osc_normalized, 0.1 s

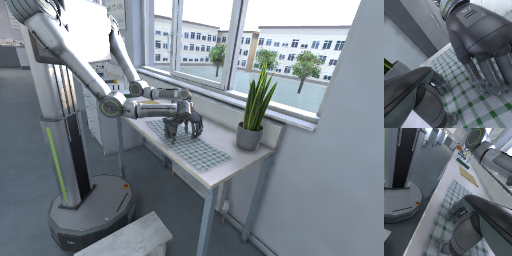R 576 -53 870, 3 3 -100, -57 82 1, 56, tips 18 19 148, 25 93 149, 5 93 149, -15 93 145, -33 96 130. L 682 42 872, -1 -3 -100, -64 77 -2, 56, tips 18 -19 148, 25 -92 149, 5 -93 149, -15 -93 144, -33 -96 130. Camera 738 -1000 1380, -4 91 -41, 99 8 9

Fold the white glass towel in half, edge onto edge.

[0.001, 0.006, -0.002, 0.000, 0.000, 0.000, 0.01, 0.000, 0.000, 0.000, 0.000, 0.000, 0.000, 0.000, 0.000, 0.000, 0.000, 0.000, 0.000, 0.000, 0.000, 0.000, 0.000, 0.000, 0.000, 0.000, 0.000, 0.000, 0.03, 0.000, 0.000, 0.000, 0.000, 0.000, 0.000, 0.000, 0.000, 0.000, 0.000, 0.000, 0.000, 0.000, 0.000, 0.000]
